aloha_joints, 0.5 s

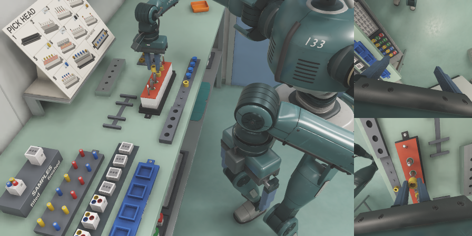R joints 95 86 -93 116 -89 91 -15, 360 -405 134, 0 0 -100, 71 -71 0, 21. L joints 99 46 -77 96 -81 109 -128, 466 229 265, 0 0 -100, 0 100 0, 110. Torso joints 428. Base. Camera 745 491 822, -33 -63 -70, -86 51 -6
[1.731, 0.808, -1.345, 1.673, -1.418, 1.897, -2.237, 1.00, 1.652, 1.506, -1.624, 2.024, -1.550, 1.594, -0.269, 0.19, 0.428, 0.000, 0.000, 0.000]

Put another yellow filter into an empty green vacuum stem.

[1.731, 0.808, -1.345, 1.673, -1.418, 1.897, -2.237, 1.00, 1.635, 1.507, -1.634, 2.026, -1.563, 1.570, -0.269, 0.10, 0.428, 0.000, 0.000, 0.000]
